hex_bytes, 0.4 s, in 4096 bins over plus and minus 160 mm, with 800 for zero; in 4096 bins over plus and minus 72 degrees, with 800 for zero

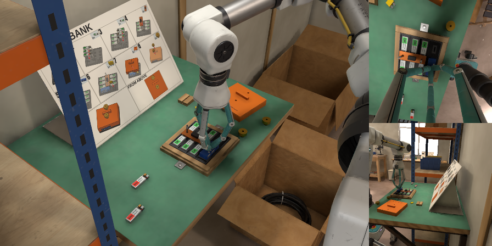R 59 685 692, 0 100 0, 57 0 -82, 0, tips 0 -4 200, 6 4 200, -5 4 200. Camera 1582, 0 66 75, 100 1 0

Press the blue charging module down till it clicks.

7FD7FA842800800800FFF8008008007FB80C806800800800
